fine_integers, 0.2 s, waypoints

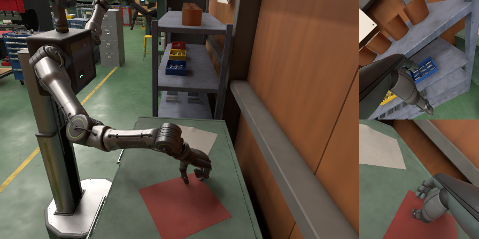R 747 -605 1098, 1 0 -100, 89 46 1, 39, tips 18 27 148, 28 84 149, 8 85 149, -12 48 79, -26 47 71. L 399 408 1497, 0 0 -100, -100 0 0, 114, tips 18 13 147, 25 -124 148, 5 -125 149, -15 -125 145, -33 -123 122. Camera 681 -1287 1707, 0 88 -47, 100 2 5
74713,-60498,109815,16343,26739,109,3903,1768,2741,14819,2846,8377,14920,826,8470,14898,-1169,4783,7866,-2567,4651,7096,39922,40805,149744,22190,-22226,-12,11420,1790,1265,14699,2508,-12412,14841,475,-12453,14910,-1491,-12524,14467,-3342,-12297,12238

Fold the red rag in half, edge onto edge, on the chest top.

74995,-60190,109350,17284,26156,161,3922,1859,2766,14832,2869,8441,14946,840,8482,14905,-1176,4791,7852,-2544,4652,7102,40003,40739,149749,22194,-22233,-8,11420,1788,1258,14701,2510,-12407,14843,475,-12448,14911,-1494,-12523,14467,-3344,-12295,12239
